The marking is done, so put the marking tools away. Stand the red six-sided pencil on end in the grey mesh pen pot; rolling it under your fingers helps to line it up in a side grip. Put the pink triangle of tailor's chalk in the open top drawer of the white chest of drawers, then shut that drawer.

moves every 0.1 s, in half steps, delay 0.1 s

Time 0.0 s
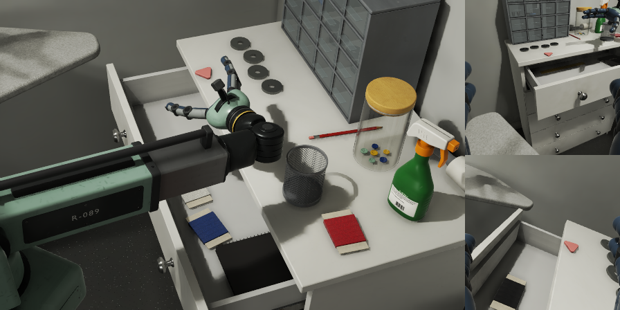C544 R491727530448517584577465554126t500425646i512574647m488574647e501714467 L365722595600507497496510401126t500575645i512426647m488426647e309715572

R500498500 L500498500
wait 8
R502500499499500498500t500501500i500499500m500499500
R508500498495500494500t500503501i500498501m500498501
R517498498488500488500t500510503i500493502m500493502
R530498497478498477500t500504500i500496500m500496500
R543498497471498467500t500508499i500490499m500490499
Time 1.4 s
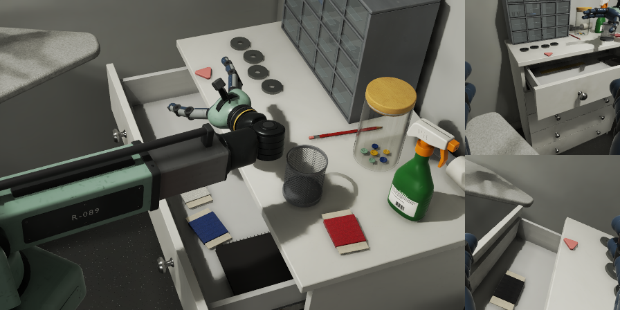C544 R492727530449520583576464555126t500428647i512571648m488571648e502712467 L365722595600507497496510401126t500575645i512426647m488426647e309715572

R552498497465498459500t500507498i500492498m500492498
R558498496461498452500t500508499i500491499m500491499
R560498495459496449500t500507499i500489499m500489499
R562496494459496447500t500506500i500488500m500488500
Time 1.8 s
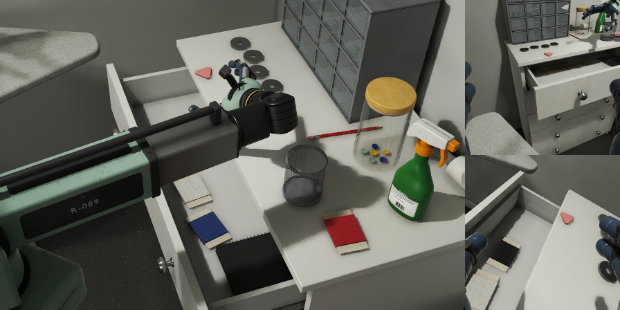C544 R501728530455546576566460563105t500438646i512560647m488560647e506700471 L365722595600507497496510401126t500575645i512426647m488426647e309715572

R561496497460496446500t500506500i500488500m500488500
R561498497462496445500t500507500i500487496m500487496
R560500495464496444500t500507500i500488492m500488492
R558500496464496444500t500508500i500486485m500486485
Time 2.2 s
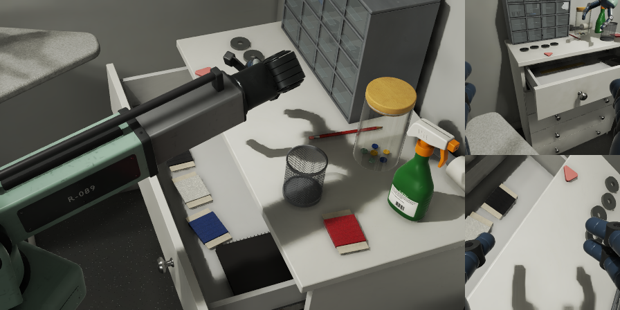C544 R512728529473574561551457575083t500446646i512546646m488546646e507686478 L365722595600507497496510401126t500575645i512426647m488426647e309715572

R558500496466496443500t500509498i500488488m500488488
R558500496467494442500t500509494i500489492m500489492
R558502496467494441500t500509490i500491497m500491497
R558502496467492441500t500510487
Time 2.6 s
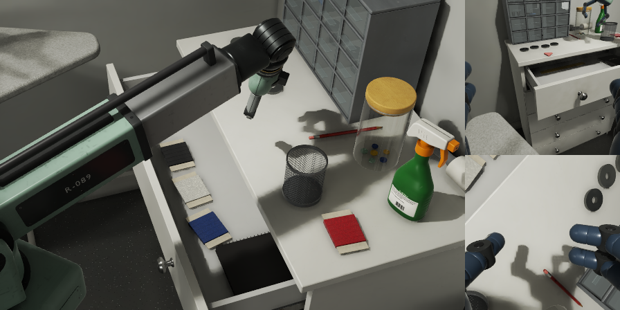C544 R523729528500590544534459584056t500456644i512530632m488530632e503679486 L365722595600507497496510401126t500575645i512426647m488426647e309715572

R556504497468492440500t500511489
R556504497469492442500t500510493
R552504497471492445500t500508497
R546504498474492451500t500506499
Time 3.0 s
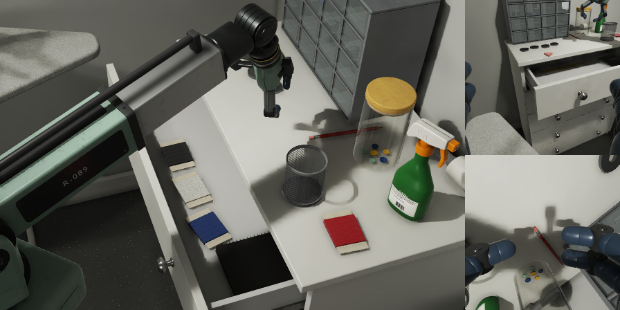C544 R534730527530591528516467593037t500469630i512524631m488524631e497679493 L365722595600507497496510401126t500575645i512426647m488426647e309715572

R536504496480494459500t500497502i500497499m500497499
R528502498485496469500t500503500i500499500m500499500
R516500497491498482500t500502500
hold
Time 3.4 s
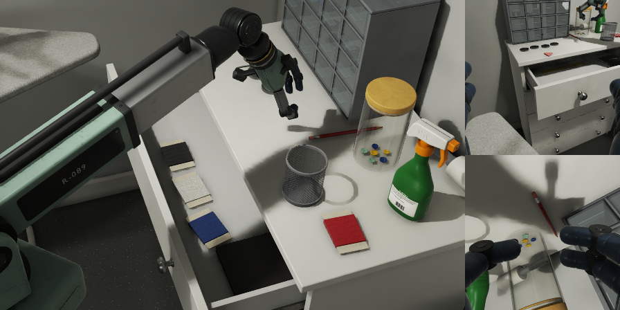C544 R542730526553583517505477597032t500473630i512522630m488522630e491684498 L365722595600507497496510401126t500575645i512426647m488426647e309715572

Ri500501500m500501500
R500500500
hold
R503502501i500499500m500499500
R512514503t500501500i500499500m500499500
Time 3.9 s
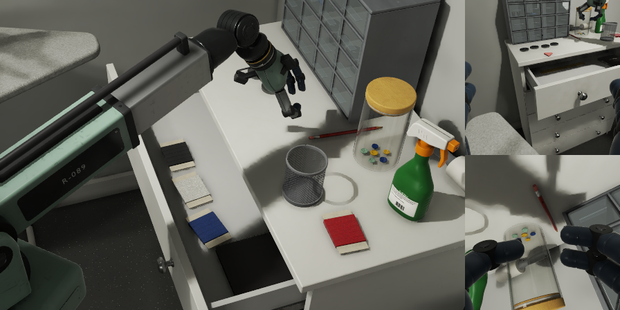C544 R542730526555582516504478597030t500475630i512523630m488523630e491684498 L365722595600507497496510401126t500575645i512426647m488426647e309715572

R528530507i500499500m500499500
R548556512t500503499i500498499m500498499
R566576517t500503500i500498500m500498500
R579590520t500503499i500498499m500498499
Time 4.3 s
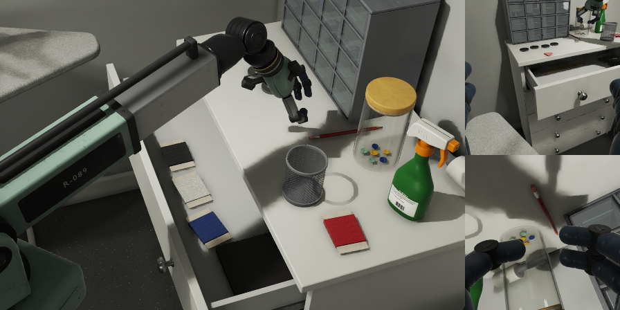C544 R547737527555582516504478597027t500477629i512522630m488522630e495688500 L365722595600507497496510401126t500575645i512426647m488426647e309715572

R581594521t500506497i500495498m500495498
R572588520t500501500i500499500m500499500
R559576516t500503499i500497500m500497500
R538556510t500497502i500502502m500502502
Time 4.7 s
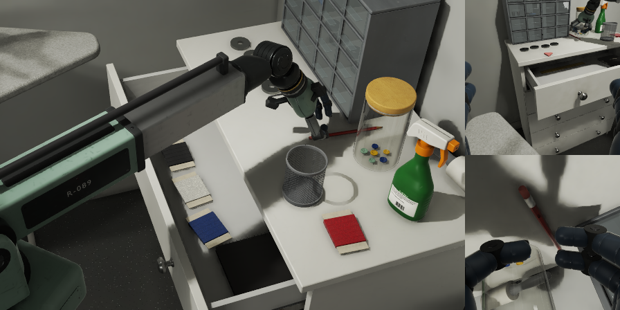C544 R561753531555582516504478597020t500481628i512519629m488519629e507701504 L365722595600507497496510401126t500575645i512426647m488426647e309715572

R520540504
R507524501i500502501m500502501
R502516499
hold
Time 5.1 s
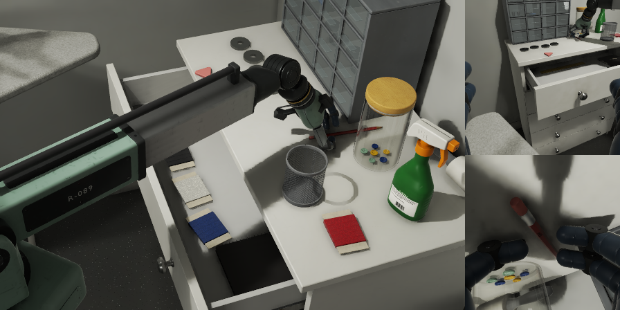C544 R565760532555582516504478597024t500479629i512520631m488520631e512708506 L365722595600507497496510401126t500575645i512426647m488426647e309715572

hold
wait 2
Rt500505501i500495500m500495500
hold
Ri500495500m500495500
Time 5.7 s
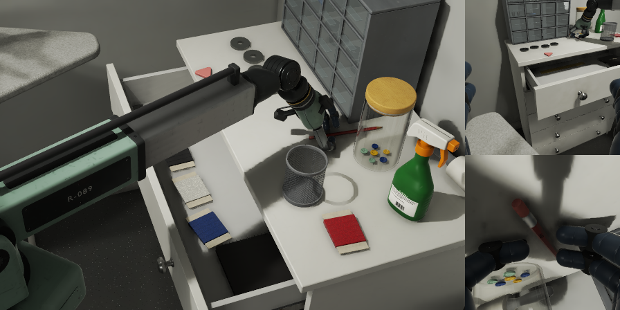C544 R565760532555582516504478598020t500481629i512518631m488518631e512709506 L365722595600507497496510401126t500575645i512426647m488426647e309715572

Rt500503501i500495500m500495500
Rt500503500i500495500m500495500
Rt500503500i500495500m500495500
Rt500503500i500495500m500495500
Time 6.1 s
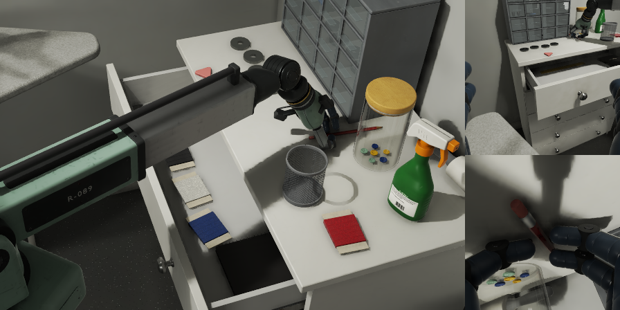C544 R565760532555582516504478597010t500485630i512514631m488512631e512709506 L365722595600507497496510401126t500575645i512426647m488426647e309715572

Rt500504500i500495500m500495500
Rt500504500i500495500m500495500
Rt500504500i500498500m500495500
Rt500504500i500501500
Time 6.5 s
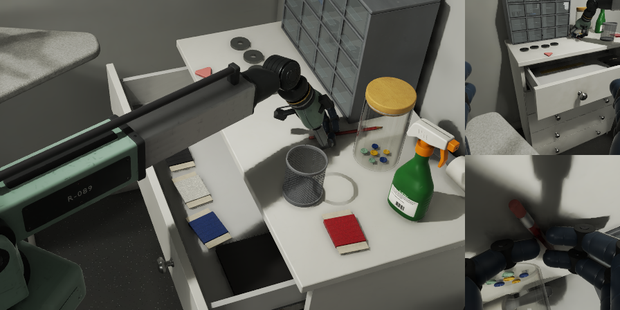C544 R565760532555582517504478597002t500490630i512511630m488507631e512709506 L365722595600507497496510401126t500575645i512426647m488426647e309715572

Rt500504500i500501500
R499502498t500500499i500499500m500499499
R492502497t500500499i500497500m500498499
R482502495
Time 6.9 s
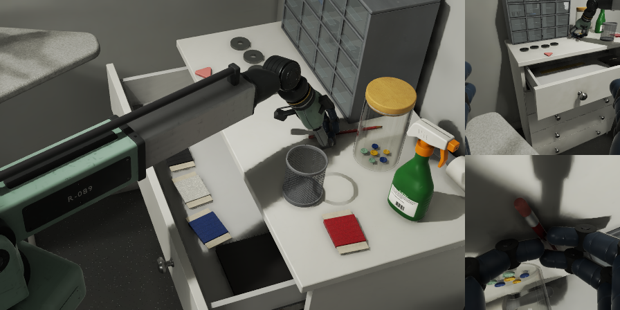C544 R564760532555582517504478597000t500492629i512511630m488504630e512709506 L365722595600507497496510401126t500575645i512426647m488426647e309715572

R467502492t500501499
R454502489
R440502487
R432502484
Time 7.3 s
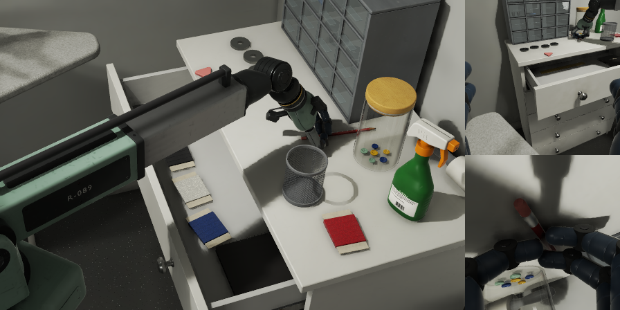C544 R559760531555582517504477597000t500492629i512511630m488503630e508709504 L365722595600507497496510401126t500575645i512426647m488426647e309715572

R432502484
R437502484
R447502488
R458502492
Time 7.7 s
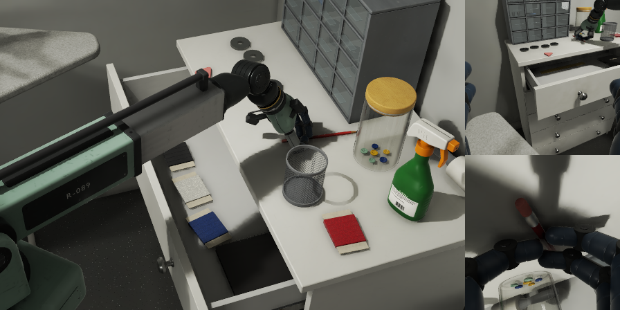C544 R548760528555582517504477597000t500492629i512511630m488503630e498709501 L365722595600507497496510401126t500575645i512426647m488426647e309715572

R473502495
hold
R495502498
hold
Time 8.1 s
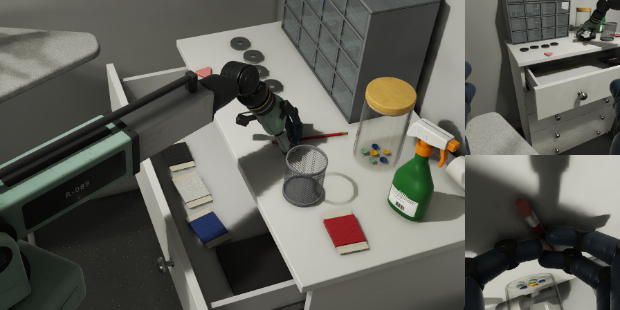C544 R544760527555582517504478597000t500492629i512511630m488503630e493709499 L365722595600507497496510401126t500575645i512426647m488426647e309715572

hold
Ri500498500
Rt500501500i500499500
Rt500498500i500502500m500502500
Rt500496500i500504500m500504500
Rt500491500i500509500m500512500
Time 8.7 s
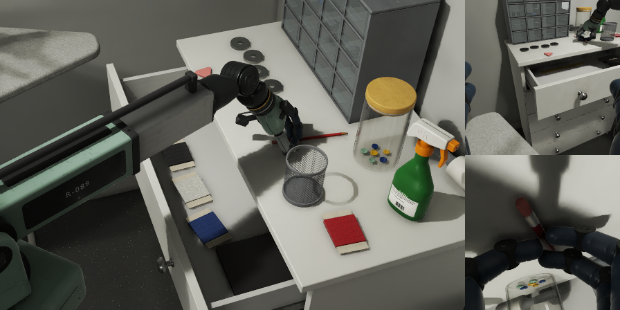C544 R544760527555582517504478597000t500491629i512511630m488504630e493709499 L365722595600507497496510401126t500575645i512426647m488426647e309715572

Rt500489500i500515501m500515500
Rt500491500i500515501
Rt500492501i500506501
Rt500493501i500497500
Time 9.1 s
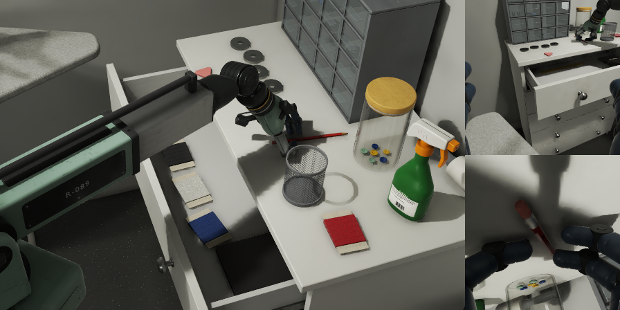C544 R544760527555582516504478597022t500482628i512525630m488517630e493709499 L365722595600507497496510401126t500575645i512426647m488426647e309715572

Rt500494502
Rm500501501
R502494499t500496503i500498500
R502488499499498503500m500501500
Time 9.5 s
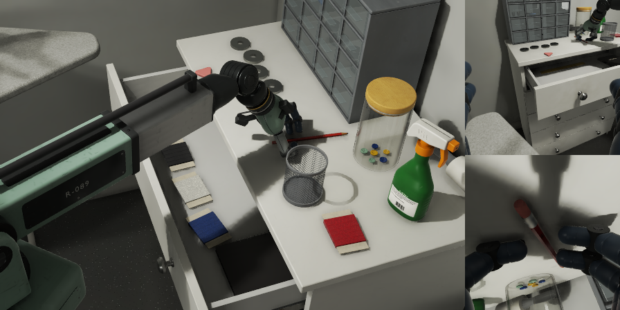C544 R544760527555582516504478597025t500478628i512521630m488519630e493709500 L365722595600507497496510401126t500575645i512426647m488426647e309715572

R501482497497494508500m500501500
R499476498494488514500i500501500
R497472499491482522500t500502499m500501500
R496472500485476529500t500502499m500502500
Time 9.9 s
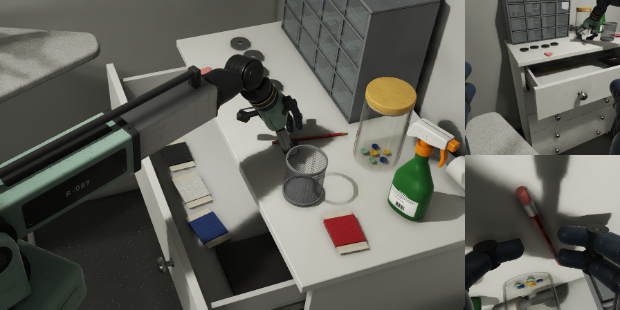C544 R544757527550585516501481598028t500475631i512521630m488520631e495705499 L365722595600507497496510401126t500575645i512426647m488426647e309715572

R496474500483470537500
R496478500482468540500m500501500
R496480502483470539500
R497484499485474534500
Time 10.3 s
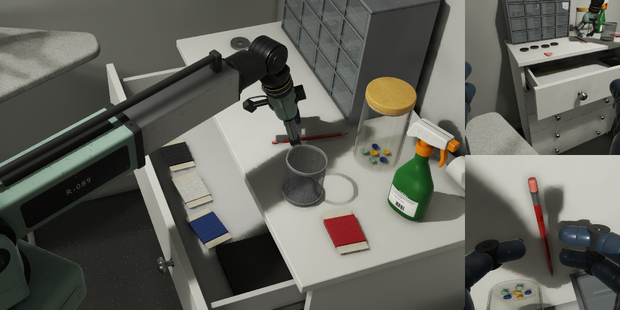C544 R542754527528595514487490599027t500477630i512521630m488522631e505697502 L365722595600507497496510401126t500575645i512426647m488426647e309715572

R498486501488478526500
R497490499492484520500
hold
hold
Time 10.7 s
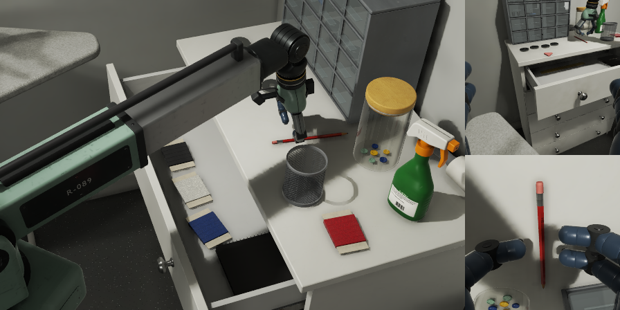C544 R541752527511599509476494597027t500477630i512521630m488522631e515693505 L365722595600507497496510401126t500575645i512426647m488426647e309715572

R500498500
hold
hold
R500512500495502504500
R501528502493504508500t500501499m500499500
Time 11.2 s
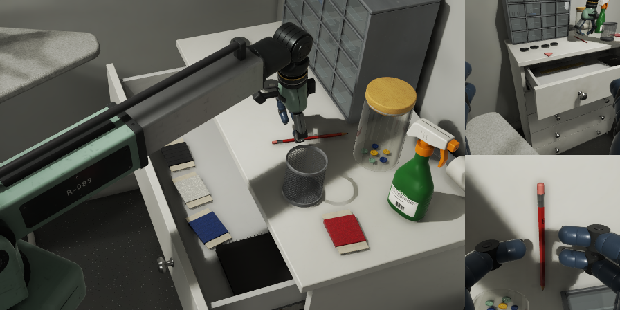C544 R541752527511599509476494597027t500477630i512521630m488522631e516693505 L365722595600507497496510401126t500575645i512426647m488426647e309715572

R499542503492504511500t500501500
R500544504494504510500
R499538503495502507500
R500530500
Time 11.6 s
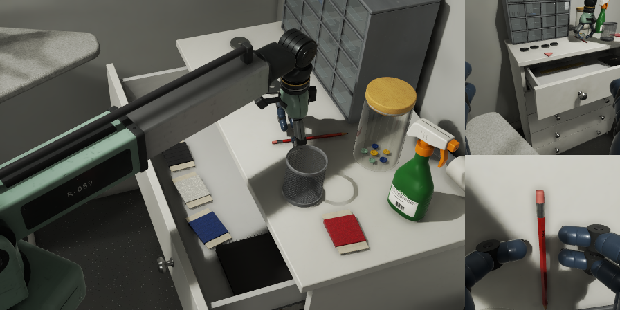C544 R541759527505600505478497598026t500478630i512521630m488521631e519697508 L365722595600507497496510401126t500575645i512426647m488426647e309715572

R500520500
R500512500
hold
hold
